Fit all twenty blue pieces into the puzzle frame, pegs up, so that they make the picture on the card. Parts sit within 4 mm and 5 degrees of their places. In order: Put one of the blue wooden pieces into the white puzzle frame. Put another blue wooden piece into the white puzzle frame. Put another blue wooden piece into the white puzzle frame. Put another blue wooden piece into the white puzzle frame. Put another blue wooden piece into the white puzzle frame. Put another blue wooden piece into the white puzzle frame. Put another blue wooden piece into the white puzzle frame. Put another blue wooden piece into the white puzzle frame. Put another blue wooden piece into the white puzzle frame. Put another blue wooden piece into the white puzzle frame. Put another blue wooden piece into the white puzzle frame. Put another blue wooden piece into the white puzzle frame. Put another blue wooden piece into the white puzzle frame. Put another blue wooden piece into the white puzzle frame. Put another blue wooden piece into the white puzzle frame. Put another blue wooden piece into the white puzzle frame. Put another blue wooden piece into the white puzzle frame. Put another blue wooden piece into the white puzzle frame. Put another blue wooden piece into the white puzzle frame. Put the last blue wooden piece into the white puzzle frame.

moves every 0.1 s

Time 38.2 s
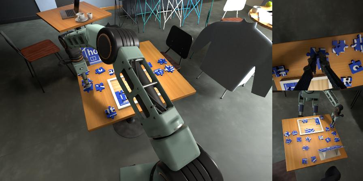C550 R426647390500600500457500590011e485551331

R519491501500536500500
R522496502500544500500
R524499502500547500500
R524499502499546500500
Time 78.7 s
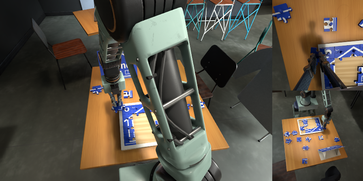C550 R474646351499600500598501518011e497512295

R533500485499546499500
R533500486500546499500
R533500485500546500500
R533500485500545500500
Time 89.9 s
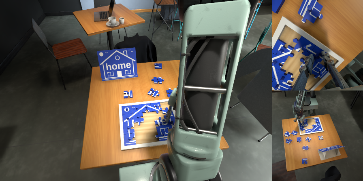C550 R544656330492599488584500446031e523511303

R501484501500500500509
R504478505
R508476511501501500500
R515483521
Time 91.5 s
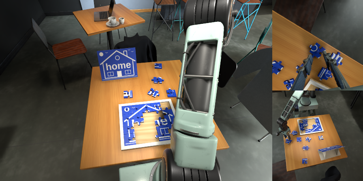C550 R586648385498600499579501438040e538532328

R501501503502500499500
hold
hold
hold
hold
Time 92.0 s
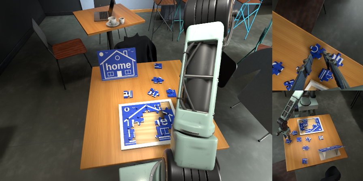C550 R586647385499600501579501439040e538532328

R500512499500500500496e498507506
R500524498499500500492e500512510
R500527499
R500521499500500500466
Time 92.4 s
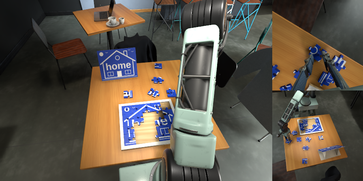C550 R586655385499600500579501439032e538536331

R500513499
R500506500
hold
R500501500
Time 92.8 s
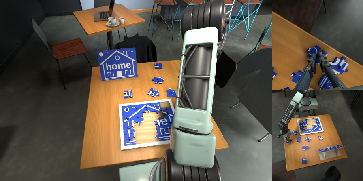C550 R586659385499600500579501439011e539538332

hold
hold
R500493500
R500484499
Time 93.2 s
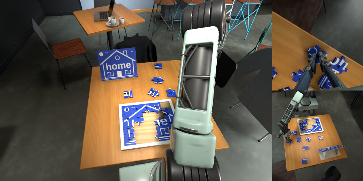C550 R586657384499600500579501439011e538537332

R497475497
R491474494
R481477488500499500500
R471484481500498500500
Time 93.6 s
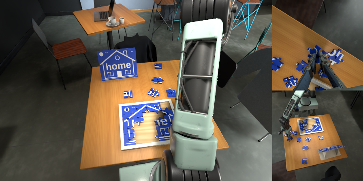C550 R580647381499600501580501439011e535529326

R463491475500498500500
R457497471499498500500
R453500469499497500500
R452501468
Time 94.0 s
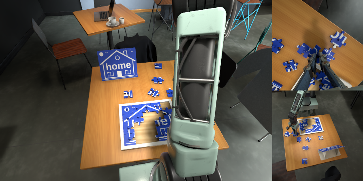C550 R561646368500600501582501442011e525519315

R452500467499498501500
R452499467499497501500
R451500467499497501500
R452501469499497500500e483488473
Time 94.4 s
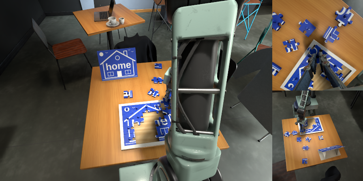C550 R540646355499600501584501445011e518511302

R451501469
R453501469499498501500
R460502473499498501500
R465503477499498501500
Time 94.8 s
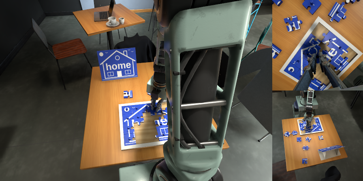C550 R521646343500600500585500448011e512507291

R474505484
R482507489500499501500
R491510495
R498512499
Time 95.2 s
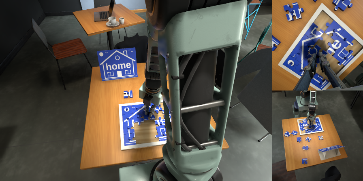C550 R514650339499600500586501449011e510507290

R501510501
R501507501500500500500
hold
R500501501
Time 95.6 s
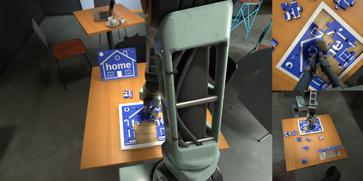C550 R514653339499600500586501449011e509508293

R500500500
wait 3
R500501501
R500502501
R499506501
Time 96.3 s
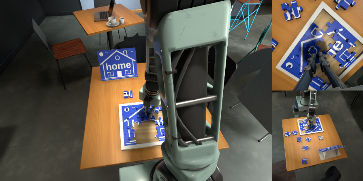C550 R514653339499600500586501449011e509509294

R498509501
R498508501
R500505501500500500520
R501503500
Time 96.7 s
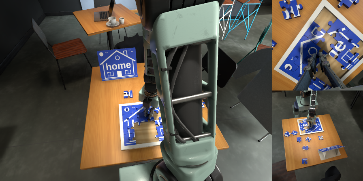C550 R514656340499600500586501449011e508510297

R501503500
R500502500
hold
hold
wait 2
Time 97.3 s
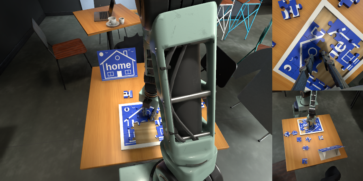C550 R514657340499600500586501449031e507510298

R500493500
R500484501500500500509
R501476504
R503475511
